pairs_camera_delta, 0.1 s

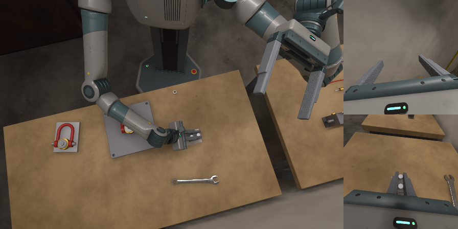R 130 100 1069, 73 2 68, 16 96 -21, 16. L 246 -27 475, -36 92 -13, -87 -38 -32, 128. Camera 1976, 0 -22 -98

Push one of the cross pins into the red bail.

R: position x=+0 y=-4 z=-19 grip=-16 | L: position x=+0 y=+0 z=+0 rotation rx=+0.0 ry=+0.0 rz=+0.0
